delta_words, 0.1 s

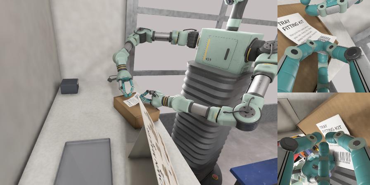R -35 426 816, 27 77 -58, 62 33 71, 7, tips 0 -12 147, 10 6 147, -10 6 146. L 58 433 815, -76 24 61, -1 -94 35, 0, tips 0 5 147, 7 -4 147, -7 -6 146. Base. Camera 549, 4 44 90, 100 -8 0

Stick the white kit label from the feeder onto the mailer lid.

R right 10 down 15 near 18 tipaway 0 open 1i501500500m500500500 L right 1 down 8 away 1 tipaway 0 open 1t500494497i491505495m506506496 B500500500
